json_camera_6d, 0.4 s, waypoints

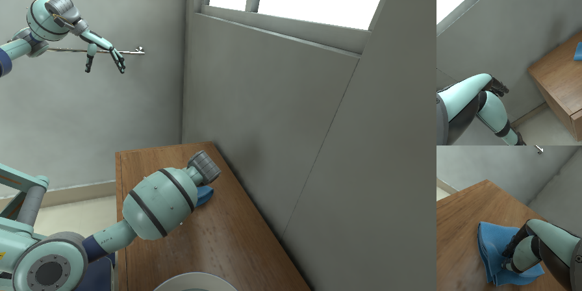R -100 160 697, -12 84 53, -29 -54 79, 3, tips 15 34 126, 22 52 126, 3 51 127, -12 54 121. L -430 -288 842, -12 84 53, -92 11 -37, 96, tips 15 12 123, 21 -106 124, 4 -106 125, -13 -107 122. Camera 548, 11 -84 -53
{"right": {"position": [-0.100, 0.160, 0.697], "rotation": [-0.949, 0.063, -0.310, -0.293, -0.540, 0.789], "gripper": 0.003, "thumb": [0.015, 0.034, 0.126], "index": [0.022, 0.052, 0.126], "middle": [0.003, 0.051, 0.127], "ring": [-0.012, 0.054, 0.121]}, "left": {"position": [-0.430, -0.288, 0.842], "rotation": [0.370, 0.535, -0.759, -0.922, 0.108, -0.372], "gripper": 0.096, "thumb": [0.015, 0.012, 0.123], "index": [0.021, -0.106, 0.124], "middle": [0.004, -0.106, 0.125], "ring": [-0.013, -0.107, 0.122]}}

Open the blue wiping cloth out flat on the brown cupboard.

{"right": {"position": [-0.094, 0.113, 0.675], "rotation": [-0.953, 0.059, -0.296, -0.279, -0.543, 0.792], "gripper": 0.000, "thumb": [0.020, 0.077, 0.103], "index": [0.018, 0.026, 0.113], "middle": [0.005, 0.036, 0.118], "ring": [-0.012, 0.047, 0.121]}, "left": {"position": [-0.429, -0.287, 0.842], "rotation": [0.369, 0.535, -0.760, -0.922, 0.109, -0.372], "gripper": 0.096, "thumb": [0.015, 0.012, 0.123], "index": [0.021, -0.106, 0.124], "middle": [0.004, -0.106, 0.125], "ring": [-0.013, -0.107, 0.122]}}
